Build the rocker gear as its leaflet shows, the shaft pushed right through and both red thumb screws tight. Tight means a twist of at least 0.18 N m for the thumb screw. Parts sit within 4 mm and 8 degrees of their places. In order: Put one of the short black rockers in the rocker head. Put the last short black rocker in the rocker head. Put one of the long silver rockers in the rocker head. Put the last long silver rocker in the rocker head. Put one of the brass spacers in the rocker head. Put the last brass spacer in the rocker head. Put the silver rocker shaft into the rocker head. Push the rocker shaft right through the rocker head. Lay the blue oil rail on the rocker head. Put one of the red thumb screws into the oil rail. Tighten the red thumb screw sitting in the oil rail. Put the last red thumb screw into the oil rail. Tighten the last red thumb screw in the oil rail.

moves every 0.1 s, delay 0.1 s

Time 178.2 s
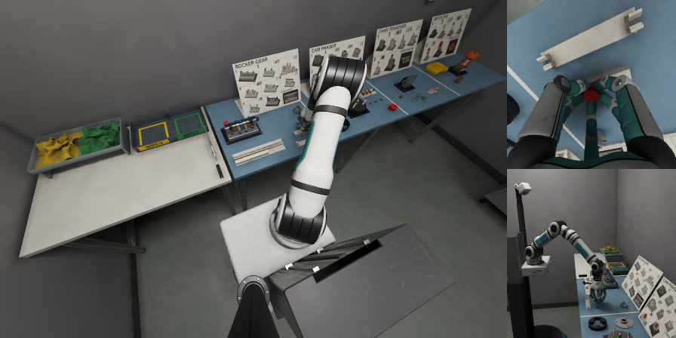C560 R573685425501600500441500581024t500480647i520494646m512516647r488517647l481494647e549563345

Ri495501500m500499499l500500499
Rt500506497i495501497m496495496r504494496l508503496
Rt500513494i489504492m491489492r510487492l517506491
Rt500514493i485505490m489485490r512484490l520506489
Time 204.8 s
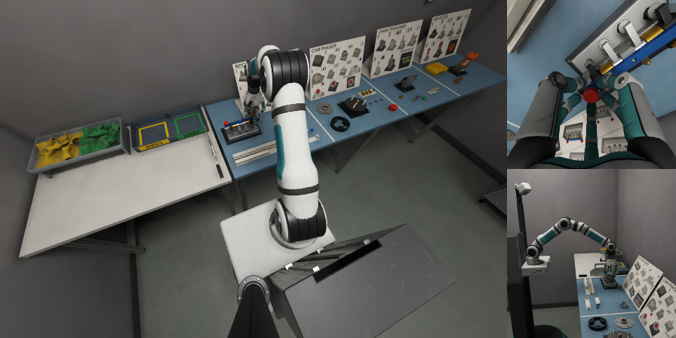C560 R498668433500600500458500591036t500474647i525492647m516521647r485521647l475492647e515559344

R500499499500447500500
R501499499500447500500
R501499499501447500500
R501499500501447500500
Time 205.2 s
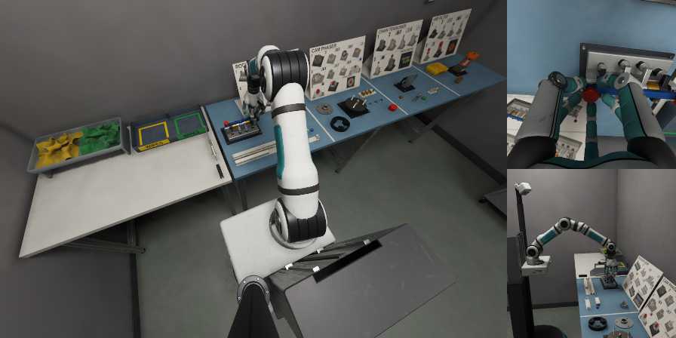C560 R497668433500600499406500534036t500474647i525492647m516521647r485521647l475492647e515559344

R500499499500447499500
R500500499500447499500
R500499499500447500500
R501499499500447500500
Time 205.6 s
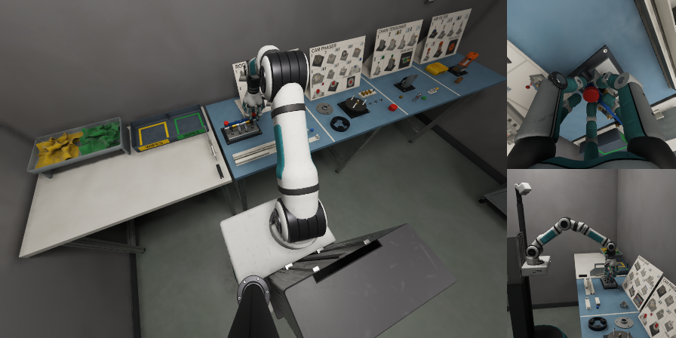C560 R497668433500600500415500448036t500474647i525492647m516521647r485521647l475492647e515559344

R501499499500447500500t500502500i498501500m498498500r501499500l502500500
R501499499500448500500t500505500i495502500m497496500r503496500l506501500
R501499499500452500500t500505500m497496500
R501499499500470500500t500505500i495502500m497496500r503496500l506502500
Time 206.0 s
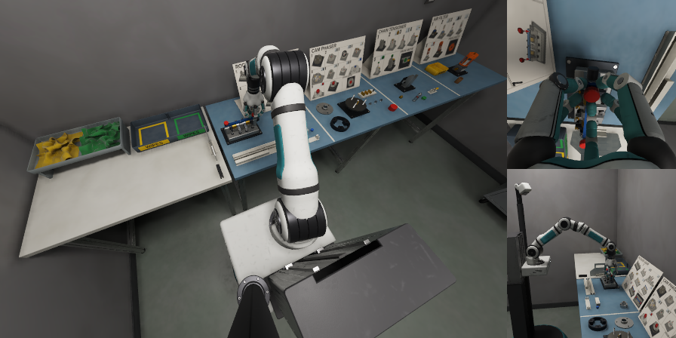C560 R497668433500600500467500406032t500476647i523492647m514519647r486520647l477492647e515559344

R501499499500491500500t500505500i495502500m496496500r503496500l506502500
R501499500500510500500t500501500i495501500m496495500r503496500l506502500
R500499499500523500500t500499499i499500499m499499499r503496499l502501499
R500500499500537500500t500505498i494502497m496494496r503495497l507502496
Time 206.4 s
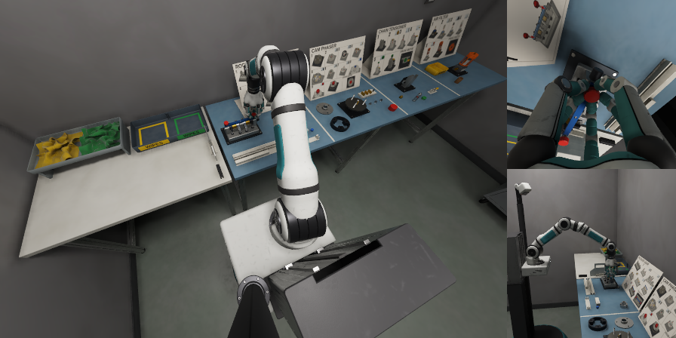C560 R498668433500600500487500401023t500480647i519494648m512516648r489516647l482494648e515559344

R501500499501548501500t500512495i486506492m490488492r507489493l515504491
R501499499501552501500t500517492i478509487m486482487r511483488l522506487
R501499499500552500500t500517490i477509485m485481485r512482486l524506485
R500499499499552500500t500516491i478508486
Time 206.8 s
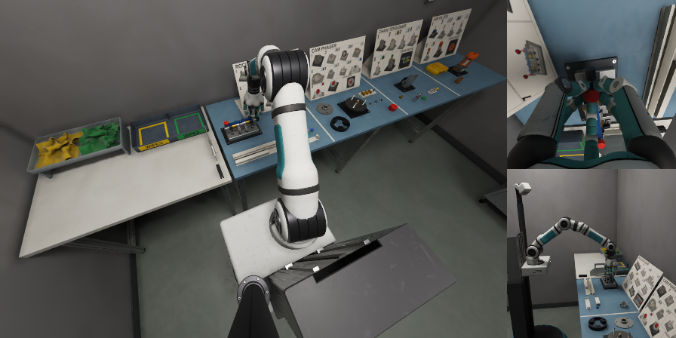C560 R498668433500600500430500429020t500482647i518494647m511514647r490514646l483495647e515559344

R500499499500553500500i479508486
R500499499500553500500m486482486
R500499499500553500500
R500499499500553501500
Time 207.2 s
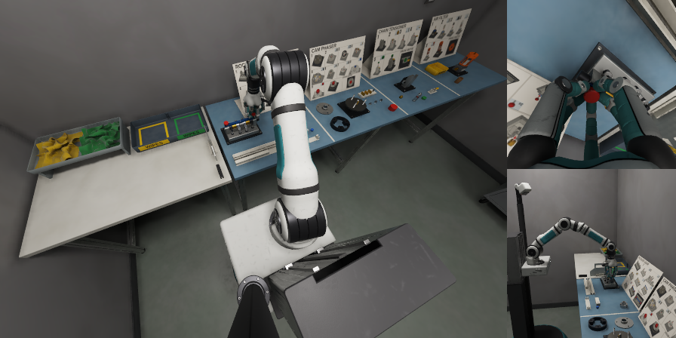C560 R497668433500600500400500499020t500482646i517494646m511514646r490514646l483495647e515559344

R500498499500552501500
R500498499500552500500
R500499499500553500500
R500499499500553500500
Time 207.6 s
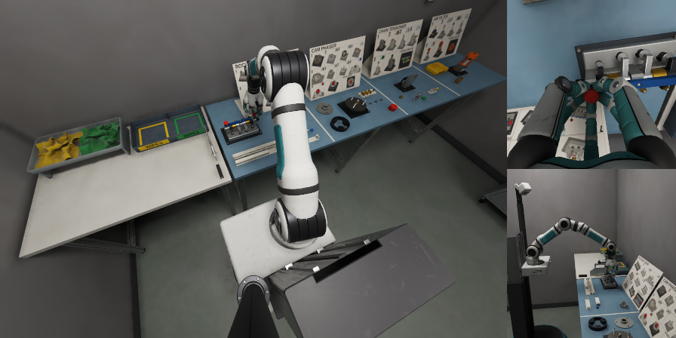C560 R498668433500600500428500570020t500482646i517494646m511514646r489514646l483495647e515559344

R500498499500553500500
R500498499501552500500
R500499499501552500500
R500498499500553501500
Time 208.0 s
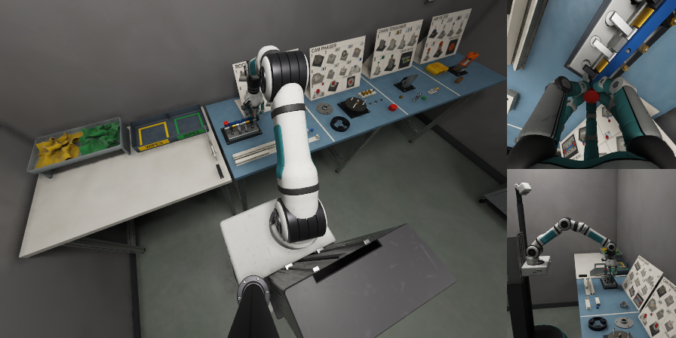C560 R498668433501600500499500600020t500482646i517494646m511514646r489514646l483495647e515559344

R500498499500553501500
R500498499501552500500
R500498499501552500500
R500498499500553500500i479509487m486482486r513482487l524505485
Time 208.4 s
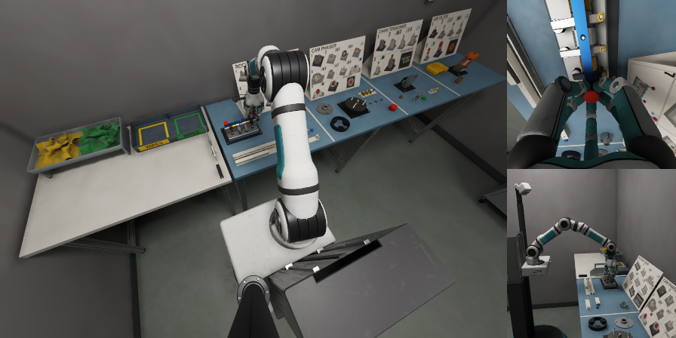C560 R498668433500600500570500572020t500482646i517494646m511515647r489514646l483495647e515559344

R500499499500553500500
R500499499500553500500
R500498499501553500500
R500498499501552500500
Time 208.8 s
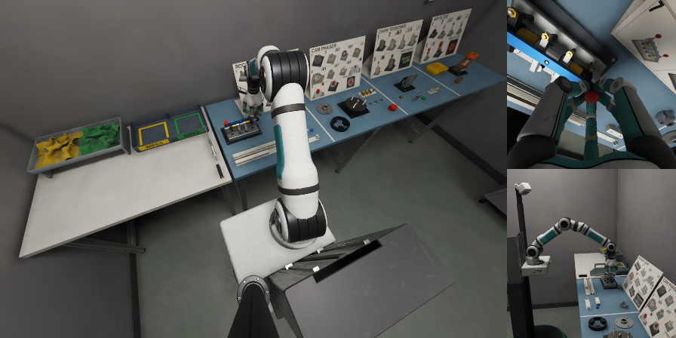C560 R498668433500600500600500501020t500482646i517495646m511515647r489514646l483495647e515559344

R500499499500552500500
R500499499500552501500t500514492i481507488m487483487r512484488l522504487
R500498499500546500500t500506497i491504495m494492495r506492495l510502495
R500498499500535500500t500499500i500501500m499500500r499500500l500500501
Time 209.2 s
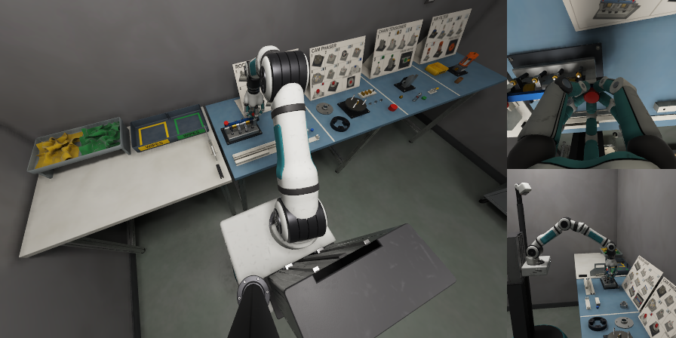C560 R498668433500600500572500431020t500482646i518495646m511515647r489514646l483495647e515559344

R500499499500521500500i501500500m500501500l499500500
Rr499500500
Rt500500499i500500499m500500499r500500499l499499499
R501499499500500500500t500498499i501500499m500501499r499501499l498499499
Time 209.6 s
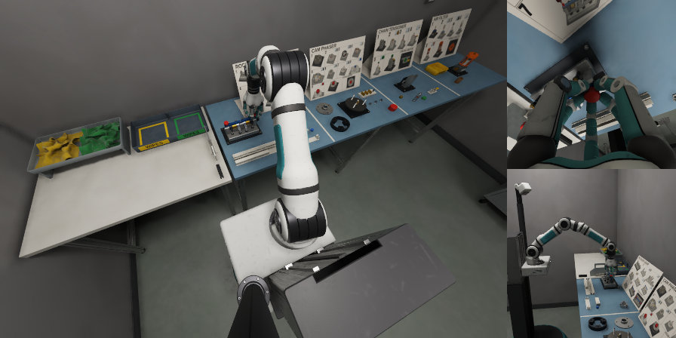C560 R497668433500600500544500410024t500480647i520494647m512517647r488516647l482495647e515559344

Rt500494499i505499499m503504499r496505499l494497499
Rt500493500i506498499m504506499r496505500l494498500
R500499499500493500500t500496501i504498500m503504500r497504501
R500499500500474500500i502499501r499502501
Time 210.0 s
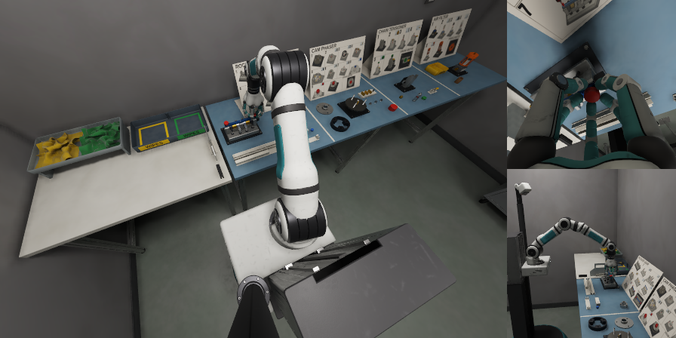C560 R498668433500600500545500411035t500474646i524493646m515521646r485520646l477492646e515559344

R501499500500457500500m500500501
R501499499500449500500
R501499499501447500500
R501499499500447500500
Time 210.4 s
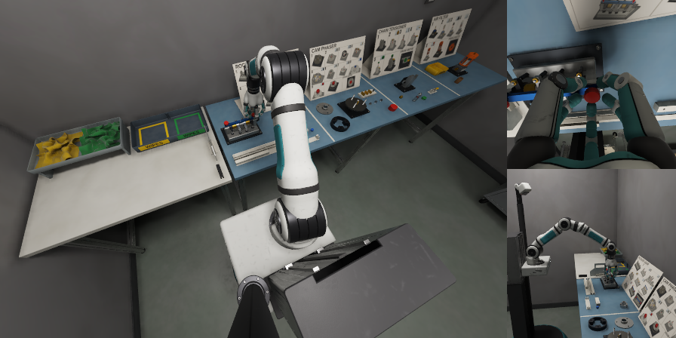C560 R497668433500600499584499446037t500474647i525492647m516522647r485521647l475492647e515559344

R501499499500447500500
R501499499500447500500
R501499499500447500500
R500499499500447500500
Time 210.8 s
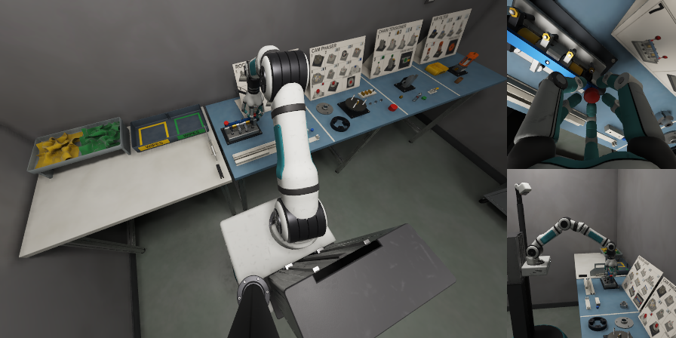C560 R498668433500600500597500522037t500474647i525492647m516521647r485521647l475492647e515559344

R500499500500447500500
R501499499500447500500
R501500499500447500500
R501499499500447500500
